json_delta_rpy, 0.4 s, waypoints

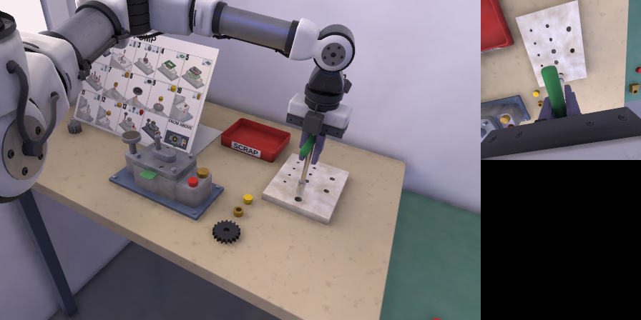R 698 -227 141, 2 0 -100, 0 -100 0, 16. Base. Camera 124 -335 517, 74 34 -58, 46 -88 7

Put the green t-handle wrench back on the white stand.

{"arm": {"position": {"x": -1.8, "y": -0.1, "z": -14.5}, "rotation": {"roll": -0.2, "pitch": -0.1, "yaw": 0.0}, "grip": 0.00}, "base": {"forward": 0.0, "left": 0.1, "turn_left": 0.0}}
